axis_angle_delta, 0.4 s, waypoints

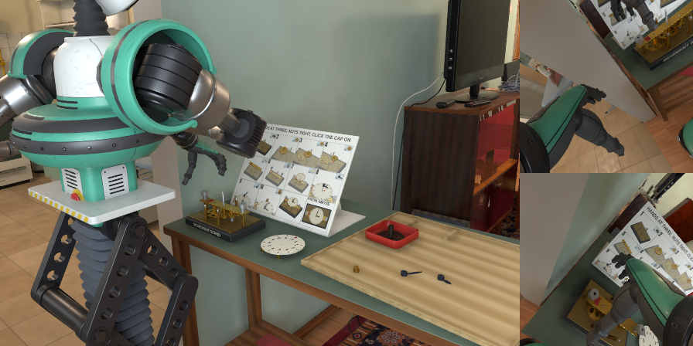R 413 200 962, 1 -1 -100, 100 6 1, 96, tips 14 -31 112, 21 125 110, 5 121 114, -15 99 116, -26 79 106. L 229 382 941, 0 1 -100, -100 0 0, 96, tips 15 12 123, 21 -106 124, 4 -106 125, -13 -107 122, -28 -104 102. Base. Camera -470 -890 1390, 69 66 -29, 68 -73 -5

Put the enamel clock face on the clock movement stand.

right position: -0.1 -0.2 0.1; thumb: 0.0 -0.2 -0.3; index: -0.1 0.2 0.0; middle: -0.1 0.4 -0.1; ring: 0.3 2.7 -0.7; little: -0.2 3.9 -1.5
left position: 0.0 0.0 0.0
base: 0.0 0.0 0.0
